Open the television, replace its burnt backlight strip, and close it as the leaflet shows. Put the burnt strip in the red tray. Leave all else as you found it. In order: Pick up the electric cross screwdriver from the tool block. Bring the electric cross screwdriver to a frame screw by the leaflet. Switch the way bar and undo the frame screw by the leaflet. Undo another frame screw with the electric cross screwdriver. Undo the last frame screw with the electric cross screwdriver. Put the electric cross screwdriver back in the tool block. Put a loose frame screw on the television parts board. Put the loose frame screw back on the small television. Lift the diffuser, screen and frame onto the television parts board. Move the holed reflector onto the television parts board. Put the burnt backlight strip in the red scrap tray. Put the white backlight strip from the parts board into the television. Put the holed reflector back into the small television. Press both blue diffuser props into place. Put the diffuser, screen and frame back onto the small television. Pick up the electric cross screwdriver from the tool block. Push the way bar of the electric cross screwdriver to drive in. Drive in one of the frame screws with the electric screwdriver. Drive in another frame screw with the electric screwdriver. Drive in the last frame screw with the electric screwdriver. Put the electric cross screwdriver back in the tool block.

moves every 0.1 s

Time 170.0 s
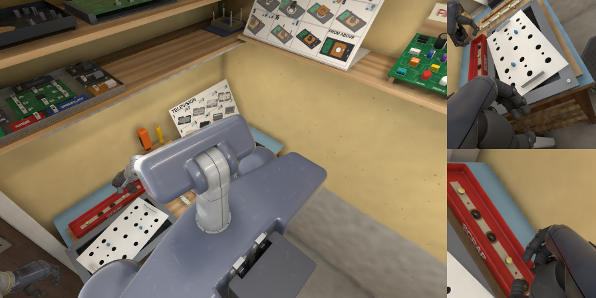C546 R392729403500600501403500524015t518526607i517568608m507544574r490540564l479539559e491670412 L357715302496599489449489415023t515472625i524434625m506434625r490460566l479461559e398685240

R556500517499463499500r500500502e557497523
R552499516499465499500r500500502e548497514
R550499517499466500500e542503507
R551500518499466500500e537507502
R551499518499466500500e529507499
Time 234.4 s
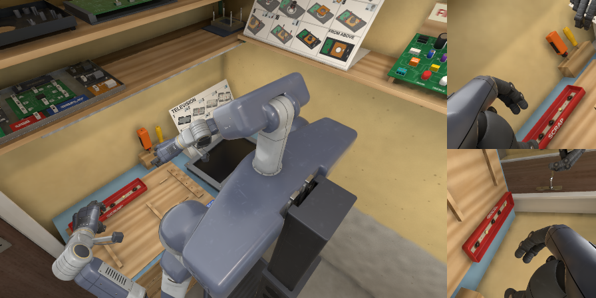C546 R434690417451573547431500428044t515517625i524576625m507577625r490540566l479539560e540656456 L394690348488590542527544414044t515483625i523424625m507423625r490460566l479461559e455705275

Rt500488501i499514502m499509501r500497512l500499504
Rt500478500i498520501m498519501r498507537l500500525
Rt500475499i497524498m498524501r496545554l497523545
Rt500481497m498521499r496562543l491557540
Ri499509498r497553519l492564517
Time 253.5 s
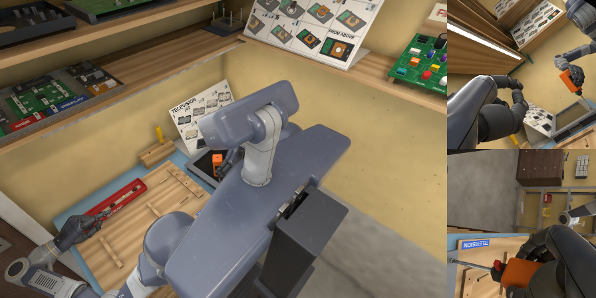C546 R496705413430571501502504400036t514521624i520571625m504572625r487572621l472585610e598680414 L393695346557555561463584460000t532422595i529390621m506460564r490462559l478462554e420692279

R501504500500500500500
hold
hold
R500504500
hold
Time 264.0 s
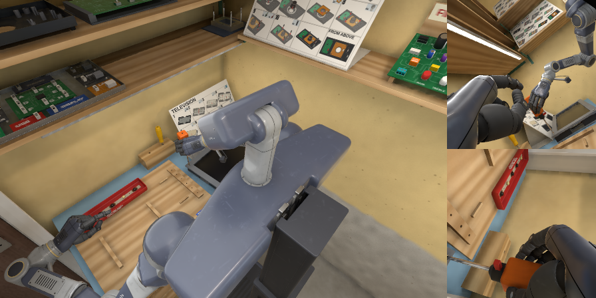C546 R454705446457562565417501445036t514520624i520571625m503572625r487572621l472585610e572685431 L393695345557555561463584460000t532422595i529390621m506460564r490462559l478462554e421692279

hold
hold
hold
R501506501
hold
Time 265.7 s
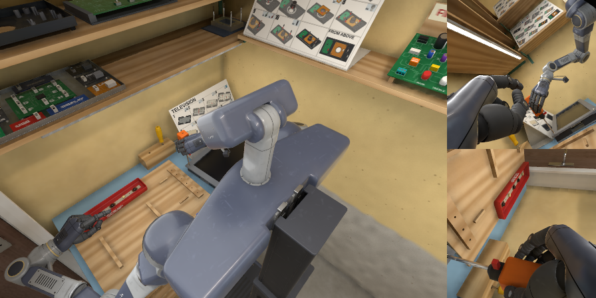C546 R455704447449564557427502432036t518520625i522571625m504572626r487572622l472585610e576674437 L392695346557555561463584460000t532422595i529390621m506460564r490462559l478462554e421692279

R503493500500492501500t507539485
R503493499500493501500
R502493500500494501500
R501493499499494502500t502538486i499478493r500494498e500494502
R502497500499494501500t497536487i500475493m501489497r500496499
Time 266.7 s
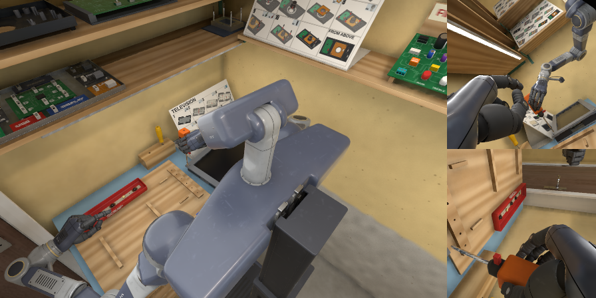C546 R455701447439564547439501421035t522522624i521573625m504571626r487569621l472585610e577668439 L393695346557555561463584460000t532422595i529390621m506460564r490462559l478462554e421692279

Rt494536486i500476493
hold
Rt494537486r501496499
R501500499
hold
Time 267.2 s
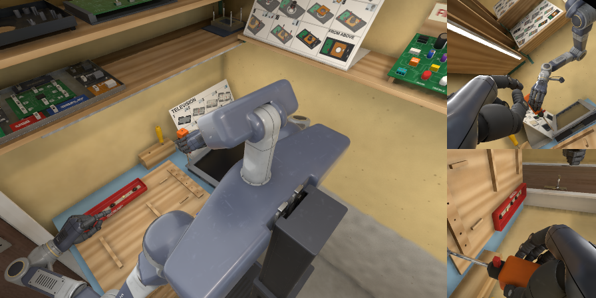C546 R455702447439564547439501421036t518521624i522572625m505572626r487571621l472585610e577668439 L393695346557555561463584460000t532422595i529390621m506460564r490462559l478462554e421692279

hold
hold
R501495499
R502491501500501500500
R508489508500506500500
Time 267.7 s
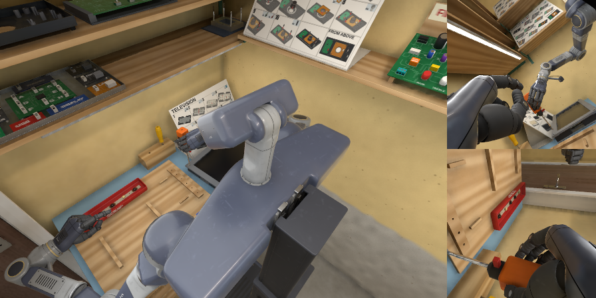C546 R455700448440564548438501422036t517521624i522572625m505572626r487571621l472585610e577667439 L393695346557555561463584460000t532422595i529390621m506460564r490462559l478462554e421692279

R516490518501512501500e512486498
R526492531501520501500e520486493
R534494541500527500500t497537486i498478493m500488496e522496488
R537497546500531501500
R537499548500532501500
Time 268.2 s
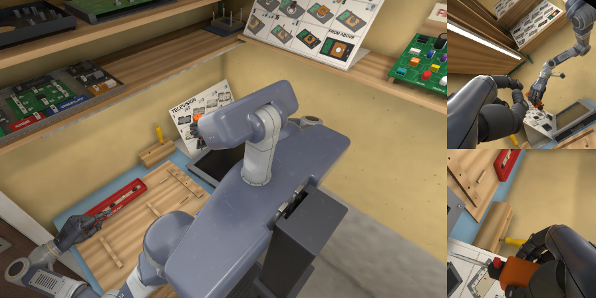C546 R472697469467563570410501457036t516521624i521572625m504572626r487572621l472585610e587665434 L393695346557555561463584460000t532422595i529390621m506460564r490462559l478462554e421692279

R537499550500533501500
R537499551501533500500
R537497551501533500500
R537496551501533500500
R536497549500533500500e481512505
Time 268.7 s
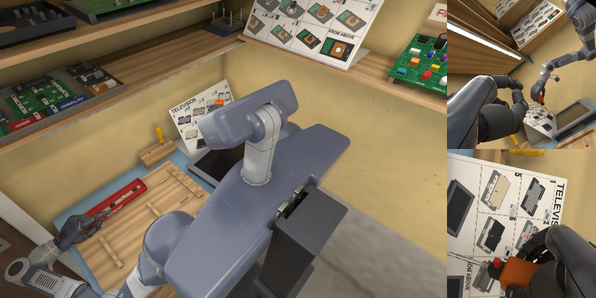C546 R494696497513563576401500517036t515521624i520572625m504572626r487572622l472585610e585679428 L393695346557555561463584460000t532422595i529390621m506460564r490462559l478462554e421692279

R535499547500531500500e481506509
R531501541501524500500e485503508
R526504532501517500500e490501506
R519506522501509499500
R513506514
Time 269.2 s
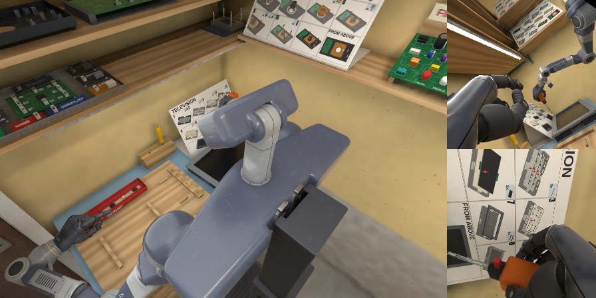C546 R509699516537563568412500548036t515521624i520572625m504572626r487572622l472585610e579680431 L393695346557555561463584460000t532422595i529390621m506460564r490462559l478462554e421692279

R507503507
hold
hold
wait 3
R500498498
hold
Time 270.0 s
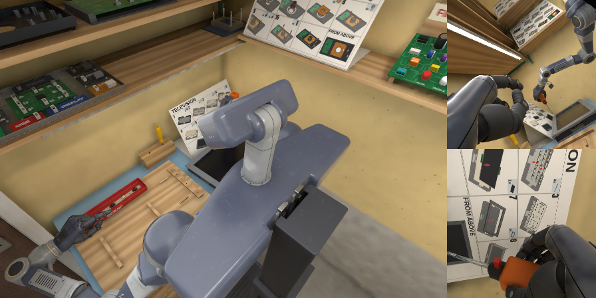C546 R510700517537563568412500548036t515521624i520572625m504572626r487572622l472585610e579680431 L393695346557555561463584460000t532422595i529390621m506460564r490462559l478462554e421692279

hold
hold
R500500499502500498500
R499501499503500496500
R499502499503500496500
R500501499503500497500
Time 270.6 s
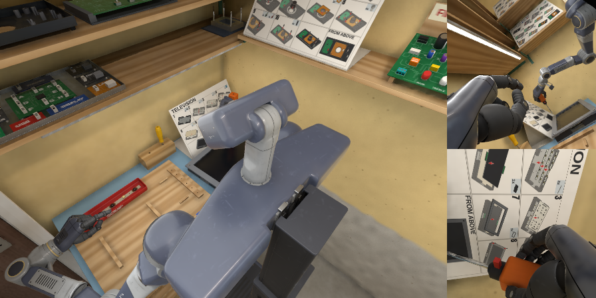C546 R509700517540559570412502548036t515521624i520572625m504572626r487572622l472585610e578681431 L393695346557555561463584460000t532422595i529390621m506460564r490462559l478462554e421692279

R500500499
hold
hold
R501500497
R501502496
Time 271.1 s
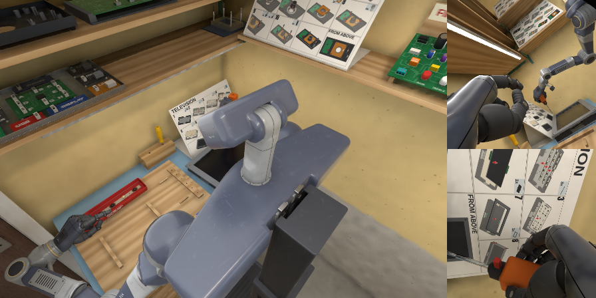C546 R509701517541558571412503548036t515521624i520572625m504572626r487572622l472585610e578681431 L393695346557555561463584460000t532422595i529390621m506460564r490462559l478462554e421692279

R501503496
R501503497
R501502499
R501502502
R501502503
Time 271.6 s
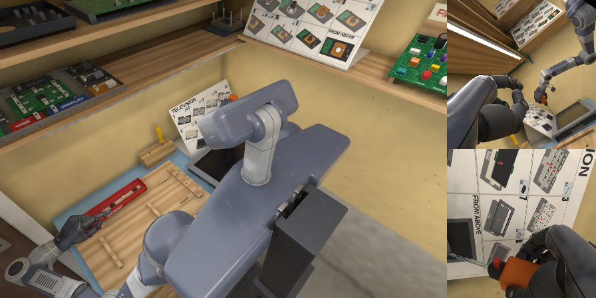C546 R509703517541558571412503548036t515521624i520572625m504572626r487572622l472585610e578683430 L393695346557555561463584460000t532422595i529390621m506460564r490462559l478462554e421692279

R502501502
hold
hold
hold
R500501499
R501506499
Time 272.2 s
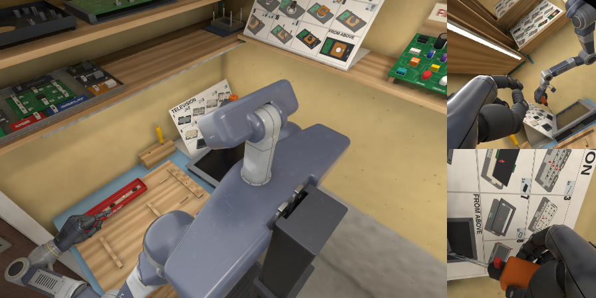C546 R510704518541557571412502548036t514521624i520571625m504572626r487572622l472585610e578683430 L393695346557555561463584460000t532422595i529390621m506460564r490462559l478462554e421692279

R501509499
R502509499
hold
hold
R503509501t502537487i501479494r501493498
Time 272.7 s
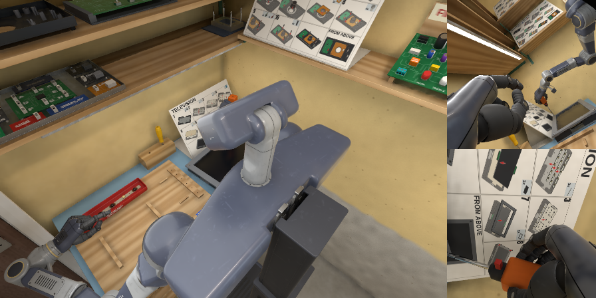C546 R509705517540556572412501548036t512521624i520571625m504572626r487572622l472585610e578684429 L393695345557554561463584460000t532422595i529390621m506460564r490462559l478462554e421692279

hold
hold
hold
Rt504537487i500480495r501493498
hold
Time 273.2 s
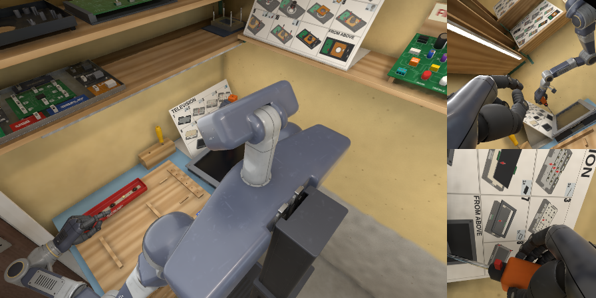C546 R509705517540556572412501548036t512521624i521571625m504572626r487573621l472585610e578684429 L393695345557554561463584460000t532422595i529390621m506460564r490462559l478462554e421692279

hold
hold
hold
hold
Rt504538486m500488495r501494499
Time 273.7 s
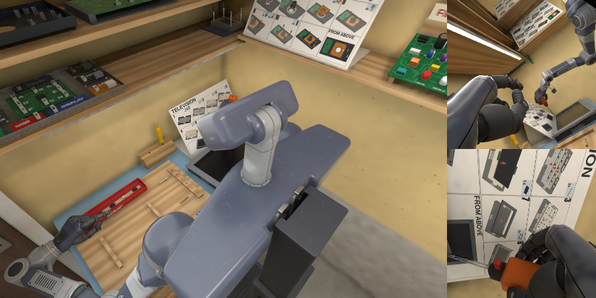C546 R509705517540557572412501548036t513521624i521571625m504572626r487572621l472585610e578684429 L393695345557554561463584460000t532422595i529390621m506460564r490462559l478462554e421692279

hold
hold
Rt505538487m501488496
hold
R503508500
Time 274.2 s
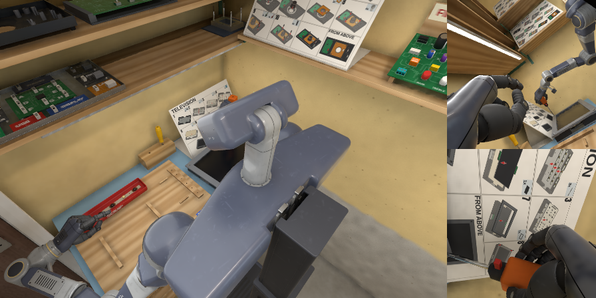C546 R509705517540557572412501548036t514521624i521571625m504572625r487573621l472585610e578684429 L393695345557554561463584460000t532422595i529390621m506460564r490462559l478462554e421692279

hold
hold
hold
R503509500t506538486i499480494
hold
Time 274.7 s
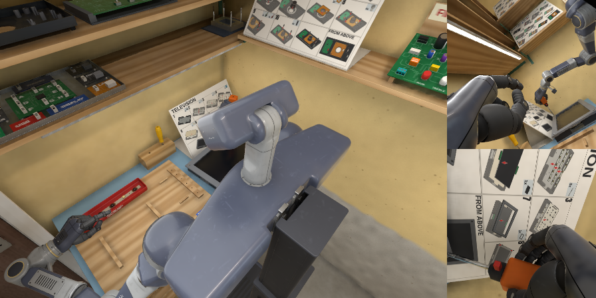C546 R509705518540556572412501547036t512518625i521569624m504571624r488572621l472585610e578684429 L393695345557554561463584460000t532422595i529390621m506460564r490462559l478462554e421692279

hold
Rt509542485i499485496m500492498
R501508500
hold
Rt511542485i500485497m500492499r500496499
R502508500
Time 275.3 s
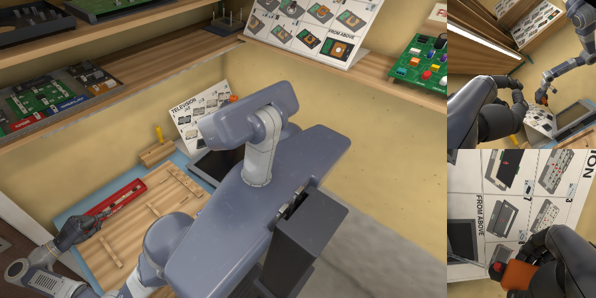C546 R509705517539556573411501546036t511518625i521568624m503570624r487571621l472585610e578684428 L393695345557554561463584460000t532422595i529390621m506460564r490462559l478462554e420692279

hold
Rt512543484
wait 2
R503505499498499500500
R504499498498494500500
R504496498499492499500
R504496499500491499500t511541484i499482494r500495499
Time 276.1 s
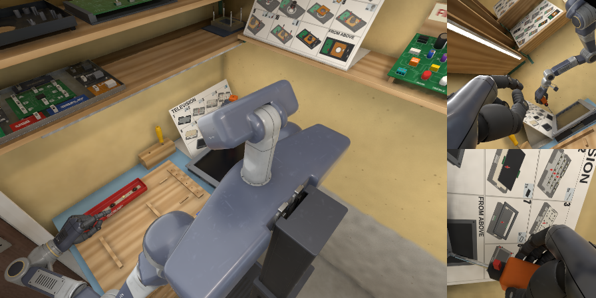C546 R510705517532557575407503538036t515520625i521570625m504571625r487572621l472585610e582682428 L393695346557555561463584460000t532422595i529390621m506460564r490462559l478462554e420692279

R503495499500492500500
R502495499500493501500t507539486i499480494m500489497
R501495499501493501500
R501494498501493501500
R501494497501494501500t503538486i499478494m500489496r500495499
